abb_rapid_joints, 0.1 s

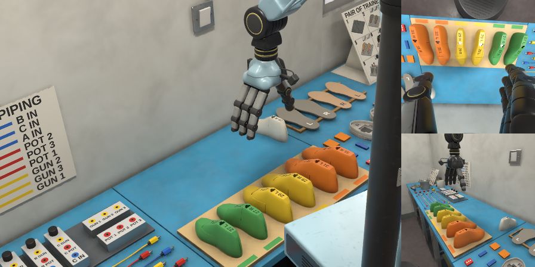R joints 30 22 35 120 -16 43 -88, 598 9 275, -1 2 -100, -24 97 3, 152, tips 0 -92 176, 30 91 178, 0 90 178, -30 91 178. Torso joints 530. Camera -557 699 1067, 78 -33 -53, -44 -89 -9
MoveAbsJ [29.6,22.3,35.3,119.6,-16.5,43.3,-88.4], vmax, fine, tool0;
g_MoveTo 152.3;
Set_thumb [0.0,-91.8,176.1];
Set_index [30.3,90.8,178.3];
Set_middle [0.0,89.7,178.0];
Set_ring [-30.3,90.5,178.2];
Set_torso [530.0];

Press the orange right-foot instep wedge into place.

MoveAbsJ [29.2,22.1,35.6,119.6,-16.1,43.6,-87.9], vmax, fine, tool0;
Set_thumb [0.0,-92.7,175.7];
Set_index [30.3,90.6,178.4];
Set_middle [0.0,90.2,177.6];
Set_ring [-30.3,90.3,178.3];
